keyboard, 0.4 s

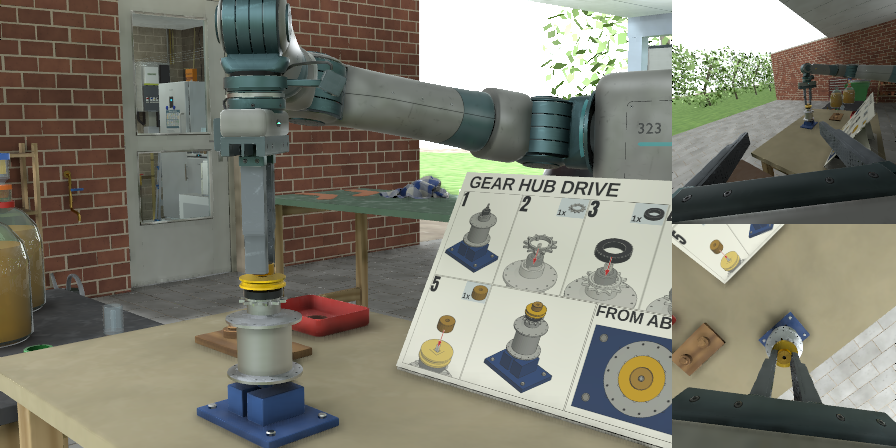R -86 146 856, 0 100 0, -13 0 -99, 24. L 550 31 535, -97 10 20, 20 -4 98, 128. Base. Camera 333, 0 12 99, 100 1 0

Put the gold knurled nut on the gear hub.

R> w1 e46 x24
